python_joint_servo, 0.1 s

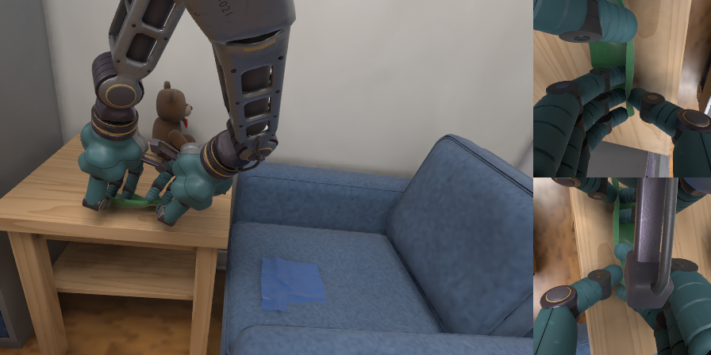R joints -23 93 22 71 -2 41 -54, 379 486 648, -51 41 -76, 15 91 39, 0, tips 0 -13 232, 37 1 233, 0 14 236, -37 1 233. L joints -1 64 -46 138 5 -15 56, 235 515 639, -22 33 -92, -18 -94 -29, 0, tips 0 24 230, 37 -1 233, 0 -4 234, -37 -1 233. Torso joints 51. Camera 517 -210 1128, 12 87 -47, 99 -5 15
right.servo_j([-0.405, 1.621, 0.379, 1.233, -0.034, 0.721, -0.939])
right.gripper.move(0.000)
right.move_thumb(0.000, -0.013, 0.232)
right.move_index(0.037, 0.001, 0.233)
right.move_middle(0.000, 0.014, 0.236)
right.move_ring(-0.037, 0.001, 0.233)
left.servo_j([-0.021, 1.115, -0.808, 2.401, 0.092, -0.265, 0.984])
left.gripper.move(0.000)
left.move_thumb(0.000, 0.024, 0.230)
left.move_index(0.037, -0.001, 0.233)
left.move_middle(0.000, -0.004, 0.234)
left.move_ring(-0.037, -0.001, 0.233)
torso.move(0.051)

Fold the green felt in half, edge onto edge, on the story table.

right.move_thumb(0.000, -0.008, 0.229)
right.move_index(0.037, 0.003, 0.233)
right.move_middle(0.000, 0.008, 0.233)
right.move_ring(-0.037, 0.003, 0.233)
left.servo_j([-0.021, 1.117, -0.807, 2.401, 0.093, -0.266, 0.984])
left.move_thumb(0.000, 0.022, 0.229)
left.move_index(0.037, -0.003, 0.233)
left.move_middle(0.000, -0.003, 0.233)
left.move_ring(-0.037, -0.003, 0.233)
